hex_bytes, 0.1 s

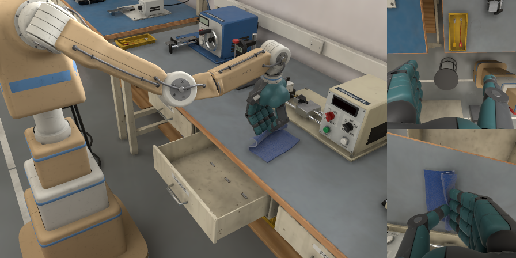R 258 723 1049, 4 100 3, -67 1 74, 0, tips 0 -17 179, 43 5 183, 14 5 183, -14 5 183, -43 5 183. L -479 481 1924, 2 100 2, 52 0 -86, 156, tips 0 97 180, 43 -93 183, 14 -93 183, -14 -93 183, -43 -93 183. Camera 942, 0 58 82, 100 0 0

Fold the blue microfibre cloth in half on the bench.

7FE7DF857800800800FFF800800800800800800800800800800800800800800800800800800800800800000800800800800800800800800800800800800800800800
